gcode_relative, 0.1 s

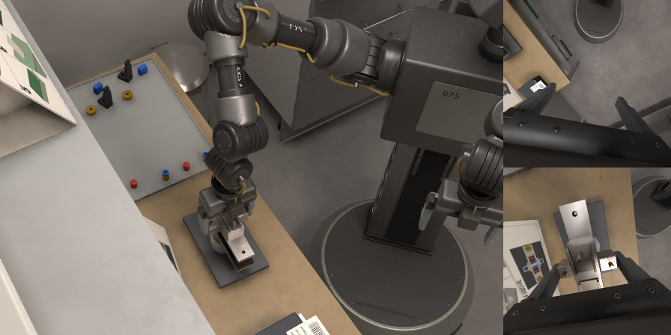R 422 -464 116, 0 0 -100, -68 74 0, 96. L 457 -20 342, 0 0 -100, 0 100 0, 110. Base. Camera 1225 -267 1502, -56 -11 -82, -25 97 5

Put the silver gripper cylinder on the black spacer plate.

T1 G91 G1 X-0.3 Y-0.3 Z-1.5 A0.0 B0.0 C0.0 S83.8
